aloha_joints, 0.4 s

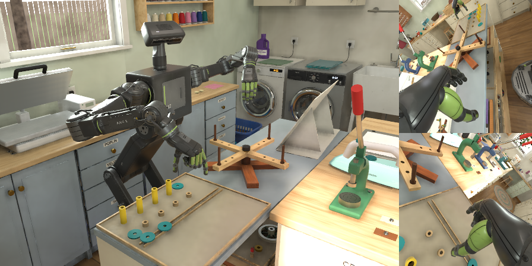R joints 65 78 -51 99 90 -68 -4, 484 -404 140, 0 0 -100, 93 38 0, 60, tips 15 -5 124, 15 97 125, 6 43 74, -10 40 66, -21 39 59. L joints 102 91 -76 125 121 -78 -24, 317 289 205, -1 0 -100, -46 89 0, 72, tips 15 -3 124, 21 -90 125, 4 -90 126, -12 -91 121, -28 -93 108. Torso joints 404. Base. Camera 1088 -1209 663, -54 76 -36, 82 57 -2
[1.779, 1.584, -1.325, 2.178, 2.112, -1.355, -0.421, 0.75, 0.015, -0.003, 0.124, 0.021, -0.090, 0.125, 0.004, -0.090, 0.126, -0.012, -0.091, 0.121, -0.028, -0.093, 0.108, 1.140, 1.369, -0.892, 1.722, 1.570, -1.190, -0.071, 0.63, 0.015, -0.005, 0.124, 0.015, 0.097, 0.125, 0.006, 0.043, 0.074, -0.010, 0.040, 0.066, -0.021, 0.039, 0.059, 0.404, 0.000, 0.000, 0.000]

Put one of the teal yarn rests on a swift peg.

[1.780, 1.584, -1.325, 2.178, 2.112, -1.355, -0.421, 0.75, 0.015, -0.003, 0.125, 0.021, -0.090, 0.126, 0.004, -0.090, 0.125, -0.012, -0.091, 0.121, -0.028, -0.093, 0.108, 1.097, 1.392, -0.894, 1.629, 1.606, -1.147, -0.167, 0.33, 0.016, 0.015, 0.108, 0.016, 0.079, 0.109, 0.006, 0.043, 0.074, -0.010, 0.040, 0.065, -0.021, 0.039, 0.059, 0.404, 0.000, 0.000, 0.000]
